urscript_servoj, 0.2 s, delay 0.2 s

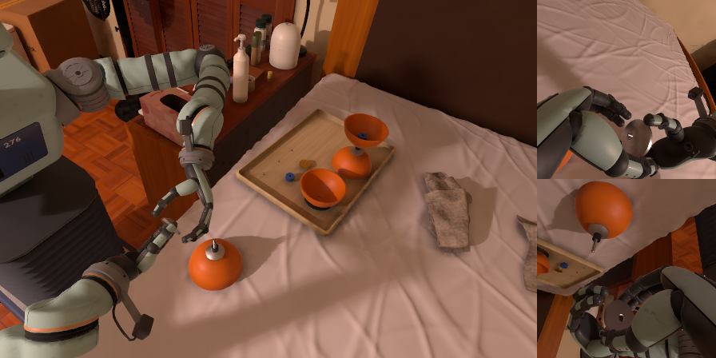R joints 81 36 -31 90 -88 80 -38, 571 64 213, 9 97 22, -48 24 -85, 37, tips 13 14 105, 18 63 105, 4 63 106. L joints 89 79 -54 118 106 -41 118, 570 73 216, -10 -96 -26, -88 -3 48, 55, tips 13 -5 105, 18 -73 105, 3 -73 105. Torso joints 80. Base. Camera 837 -127 687, -29 61 -74, 85 52 9
servoj([1.4057, 0.6352, -0.5439, 1.5752, -1.5416, 1.3943, -0.6700]) # right
rq_move(139) # right
set_thumb([0.013, 0.014, 0.105]) # right
set_index([0.018, 0.063, 0.105]) # right
set_middle([0.004, 0.063, 0.106]) # right
servoj([1.5528, 1.3868, -0.9394, 2.0597, 1.8443, -0.7110, 2.0564]) # left
rq_move(82) # left
set_thumb([0.013, -0.005, 0.105]) # left
set_index([0.018, -0.073, 0.105]) # left
set_middle([0.003, -0.073, 0.105]) # left
set_torso([0.080])
set_base([0.000, 0.000, 0.0000])

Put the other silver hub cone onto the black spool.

rq_move(186) # right
set_thumb([0.013, 0.020, 0.104]) # right
set_index([0.018, 0.058, 0.104]) # right
set_middle([0.004, 0.060, 0.104]) # right
servoj([1.5389, 1.4070, -0.9233, 2.0490, 1.8965, -0.7152, 2.0048]) # left
rq_move(69) # left
set_thumb([0.013, -0.004, 0.105]) # left
set_index([0.018, -0.075, 0.105]) # left
set_middle([0.003, -0.076, 0.105]) # left
